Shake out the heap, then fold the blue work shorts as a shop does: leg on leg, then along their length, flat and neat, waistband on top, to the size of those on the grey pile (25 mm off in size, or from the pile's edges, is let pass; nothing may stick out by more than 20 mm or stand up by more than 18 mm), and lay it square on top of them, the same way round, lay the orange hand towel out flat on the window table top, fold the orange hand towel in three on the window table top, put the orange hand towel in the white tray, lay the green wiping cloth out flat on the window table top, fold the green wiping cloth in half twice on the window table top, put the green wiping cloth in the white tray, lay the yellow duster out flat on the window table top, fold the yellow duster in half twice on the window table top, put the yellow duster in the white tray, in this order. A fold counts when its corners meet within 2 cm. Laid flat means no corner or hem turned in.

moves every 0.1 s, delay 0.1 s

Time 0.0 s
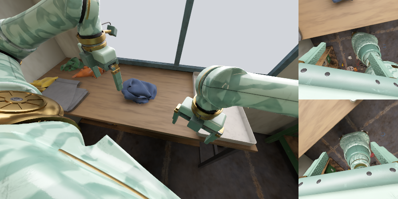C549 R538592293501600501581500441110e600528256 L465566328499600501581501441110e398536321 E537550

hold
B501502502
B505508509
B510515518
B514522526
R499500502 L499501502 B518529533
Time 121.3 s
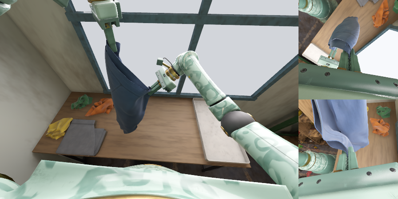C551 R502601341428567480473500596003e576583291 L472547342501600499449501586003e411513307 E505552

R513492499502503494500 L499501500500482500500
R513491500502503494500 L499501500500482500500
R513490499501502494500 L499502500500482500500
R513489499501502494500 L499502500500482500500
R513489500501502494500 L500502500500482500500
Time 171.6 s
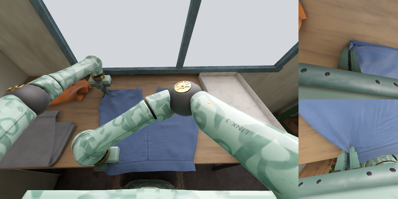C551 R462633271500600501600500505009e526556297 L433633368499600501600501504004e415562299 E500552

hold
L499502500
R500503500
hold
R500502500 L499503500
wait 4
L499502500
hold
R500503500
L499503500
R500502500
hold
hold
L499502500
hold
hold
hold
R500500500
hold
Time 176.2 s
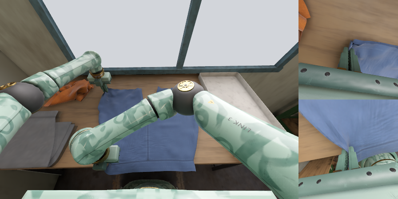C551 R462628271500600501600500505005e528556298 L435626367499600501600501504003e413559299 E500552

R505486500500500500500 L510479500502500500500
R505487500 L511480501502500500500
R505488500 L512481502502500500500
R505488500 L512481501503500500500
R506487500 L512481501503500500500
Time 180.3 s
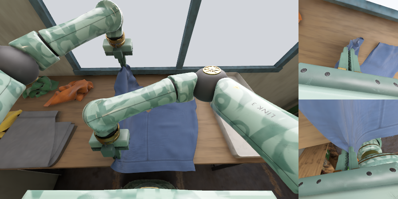C551 R473612272501597475600500505005e542550305 L471582369498598521600501504003e421538306 E500552

R503499500500500501500 B502463500
B502453500
B502445500
B502440500
B502437500
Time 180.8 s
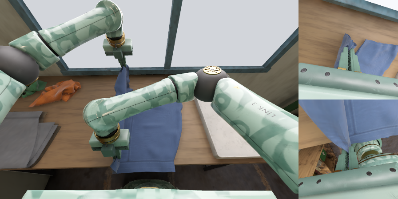C551 R473612272501597475600500505005e539550305 L471582369498598521600501504003e418538305 E500552

B502438500
B502443500
B502450500
B502459500
B501470500
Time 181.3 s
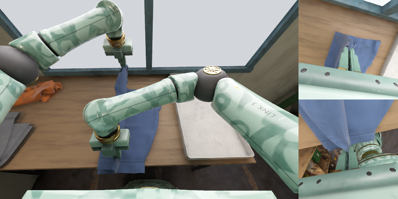C551 R473612272500597475600501505005e540551305 L470582369497598521600502504003e419538305 E500552

B501484500
hold
hold
hold
R502499499
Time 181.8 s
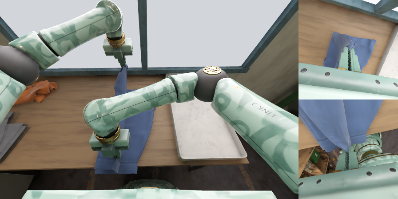C551 R473612272501597475600500505005e543550305 L470582369498598521600501504003e422538305 E500552

hold
hold
hold
hold
hold
hold
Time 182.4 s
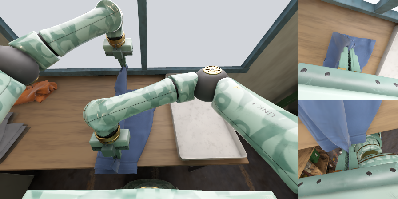C551 R473612272501597475600500505005e542550305 L470582369498598521600501504003e421538306 E500552

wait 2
R501501499 L505503499501500500500
R501502500 L512508499502500500500
R502504500 L520514499503500500500
R503505500 L525518498504501500500
R503505500 L527520497505501500500
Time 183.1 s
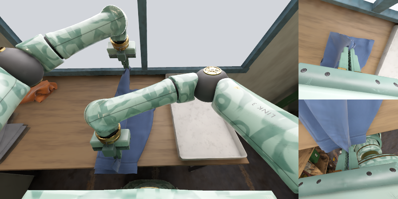C551 R473613272501597475600500505005e543551305 L475585369498597523600501505003e424540306 E500552

R503505500 L527521497505500500500
R503507499 L524522498505500500500
R504508499 L521524499504500500500
R504508499 L519525500504500500500
R504509499 L518526501504500500500
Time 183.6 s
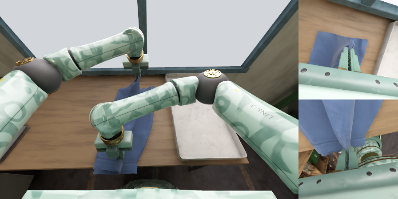C551 R475617272501597475600500505005e544553305 L488597368497595531600502504003e432547307 E500552

R504509499 L518526501505500500500
R505509499 L519527501504501500500
R505509499 L516529501504501499500
R505511499 L513531501
R504512499 L510532501503500500500
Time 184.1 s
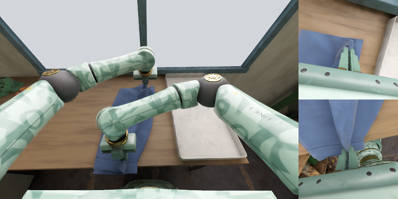C551 R477622272501597475600500505005e546557304 L498612369497593537600501504003e440556306 E500552

R504512499 L509531501
R504509499 L508524500502500500500
R503506499 L506517499502500500500
R502503499 L503509499
hold
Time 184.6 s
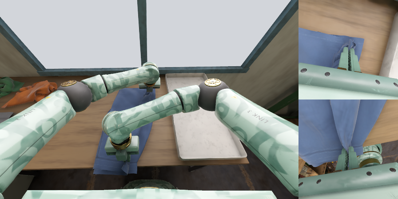C551 R479627272501597475600501505005e548560304 L502627370497591540600502504003e447563304 E500552

hold
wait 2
R501500500500500500515 L501500500500500500515
R502500500499500500508 L502500500500500500510
R504500500498500500500 L504501499501500500500
R504500500498500500506 L504501499501500500504
